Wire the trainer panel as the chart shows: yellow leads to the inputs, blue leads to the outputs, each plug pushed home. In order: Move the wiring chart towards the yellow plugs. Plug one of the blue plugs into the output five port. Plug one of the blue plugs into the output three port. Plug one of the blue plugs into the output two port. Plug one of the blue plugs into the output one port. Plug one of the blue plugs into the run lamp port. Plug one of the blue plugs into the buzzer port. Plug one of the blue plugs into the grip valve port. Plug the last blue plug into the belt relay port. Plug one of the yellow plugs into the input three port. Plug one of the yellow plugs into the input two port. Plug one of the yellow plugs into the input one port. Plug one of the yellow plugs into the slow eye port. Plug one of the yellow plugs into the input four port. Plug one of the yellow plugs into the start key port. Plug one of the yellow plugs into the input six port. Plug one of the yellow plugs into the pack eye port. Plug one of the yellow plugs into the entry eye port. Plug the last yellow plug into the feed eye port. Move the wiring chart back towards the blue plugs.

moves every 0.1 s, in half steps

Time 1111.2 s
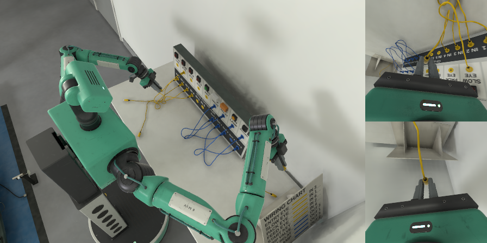C556 R598724348551577461560500580013e542703282 L468781495562576483527500596013e342738521

R501426514500468500500
R501426514500468500500
R500426516500468500500
R500426516501468498500e495478501
R498428515501470498500
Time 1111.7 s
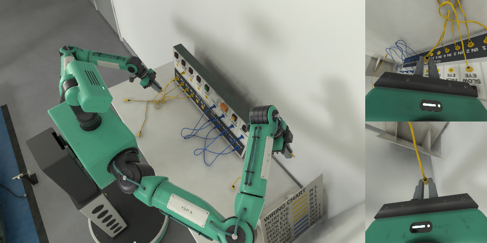C556 R599705352560577478534500594013e541699282 L468781496562576483527500596013e342738521

R497434512500472500500
R497444512500476500500
R498452511501480498500
R498462508501484498500
R499470506500486500500
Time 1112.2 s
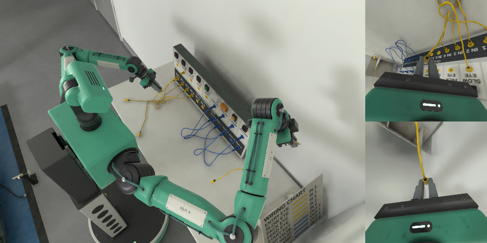C556 R599691355564577492514499599013e540695283 L468781496562576483527500596013e342738521

R498478503500490500500
R497484501
R497492501500498500500
hold
hold
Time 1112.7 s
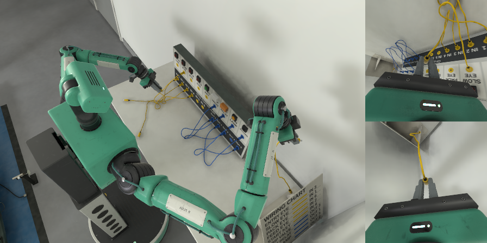C556 R599688356564577495509500600013e540694283 L468781496562576483527500596013e342738521

hold
hold
hold
hold
R497498498
